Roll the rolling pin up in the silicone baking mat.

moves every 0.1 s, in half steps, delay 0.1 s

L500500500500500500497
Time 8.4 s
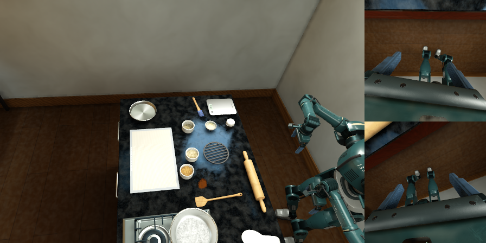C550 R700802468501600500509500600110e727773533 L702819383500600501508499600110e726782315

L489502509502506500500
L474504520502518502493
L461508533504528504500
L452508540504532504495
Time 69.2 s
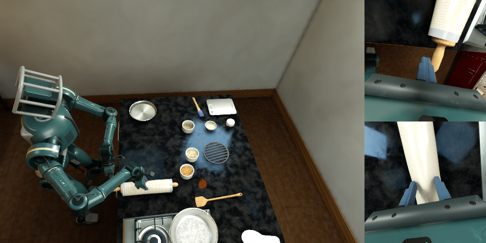C550 R477848411530595504514500401043e407786358 L428854417518582446512443418000e408818519

R508496429500500500497e472496476 L503498457
R506504447499500502503e483496486 L504500468
R504506474e492498493 L504502482
R500498492497500501497e498494499 L502502492
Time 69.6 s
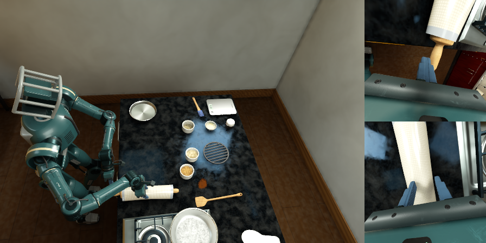C550 R479846400529596505514501401046e402785354 L429854410518582446512443418000e407817512

R501488496e500494500 L501500496
R502472501
R500462500
R500472500
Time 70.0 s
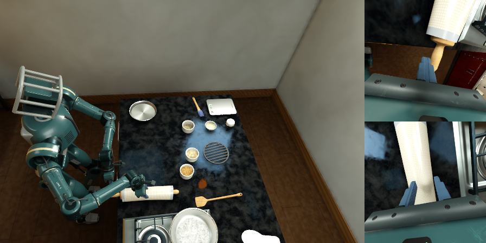C550 R479841400529596504514500401042e402783354 L429854410518582446512443419000e407817512

hold
hold
hold
hold
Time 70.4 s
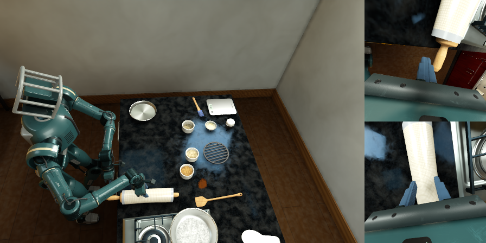C550 R479840400529596504514500401042e402783354 L429854410518582446512443419000e407817512

hold
R494490500500500500507 L497486522
R486478498500500500518 L495470549502500501514
R476462497 L495460574506500500513e517478564
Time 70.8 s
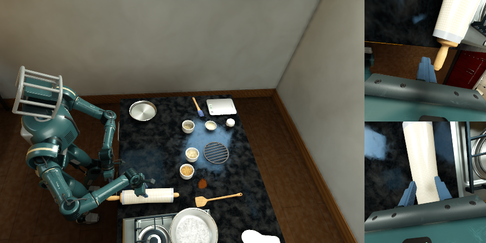C550 R477838400529596504514500401054e401783353 L429851415518582446512444418000e408816517

R468456496500500500511 L494458591511500499537e518470571
R459452496 L497458602518500502500e516464570
R454454494499500504508 L500462607523500501540e513460565
R450458493500500506500 L501462609525500502539
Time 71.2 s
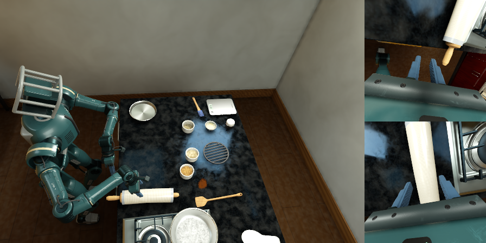C550 R469828399529596504514499401073e396780349 L428842436518588456512453412032e411809532

R445462493499500508507 L500462611527498502540
R444464493499500508500 L500462611527498502539
R444464493499500508500 L500462611527500502500
R448466492498500508500 L501462609527500502500
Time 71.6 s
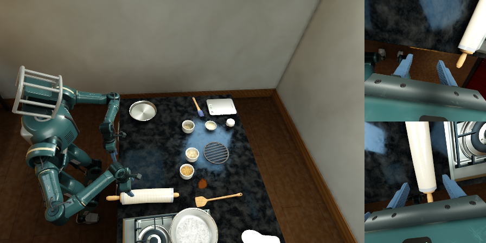C550 R457820397523597504514500401080e389779345 L427834459517595473513470405068e411801545

R454470494498500506500 L501462603525500502500e491456554
R464478495501500504500 L501470582521500500500e491460548
R474486496501500504500 L501480557515500500500
R488494498 L499490529
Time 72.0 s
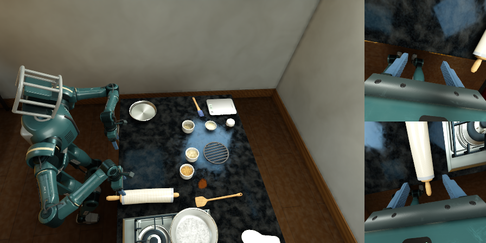C550 R450815396521598503514500401080e386779344 L427828476517597485513483402080e410794554

L501496509
hold
hold
hold
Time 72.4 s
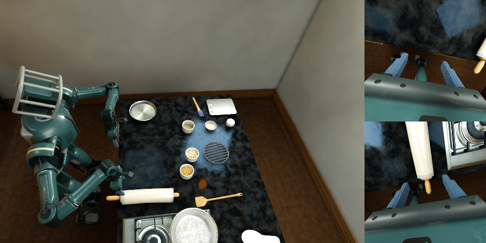C550 R449815396520598503514500401080e385779344 L427827478517598487514485402080e409793556

hold
hold
hold
hold
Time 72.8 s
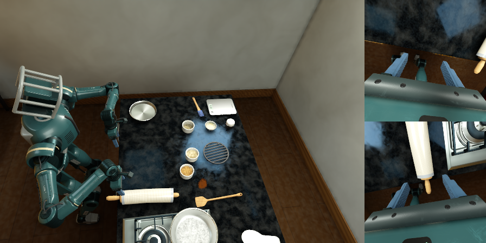C550 R449815396520598503514500401080e386779344 L427827478517598487514485402080e409793556

hold
hold
hold
hold
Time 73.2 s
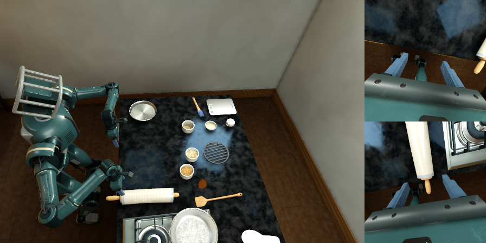C550 R449815396520598503514500401080e386779344 L427827478517598487514485402080e409793556

done
